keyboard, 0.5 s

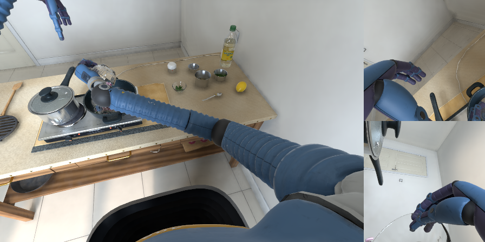R -400 470 674, -10 33 94, -84 -53 9, 0, tips 16 31 145, 23 46 143, 6 45 141, -10 41 136. L -452 300 690, 0 100 0, 25 0 -97, 116, tips 15 27 139, 23 -111 142, 6 -111 142, -11 -111 137. Camera 1509, 0 78 62, 100 0 0

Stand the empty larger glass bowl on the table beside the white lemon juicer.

R> a4 r3 s10 i8 l3
